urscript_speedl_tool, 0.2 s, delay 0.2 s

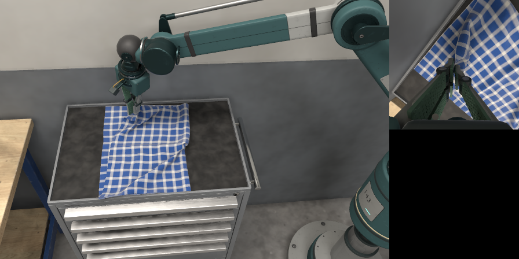R -190 931 936, -5 99 13, 73 13 -67, 2. Camera 1014, 3 74 67, 100 -4 0

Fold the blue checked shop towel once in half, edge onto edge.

speedl(in_tool([-0.026, -0.082, 0.014, 0.07, 0.08, 0.67]), a=5)
rq_move(255)
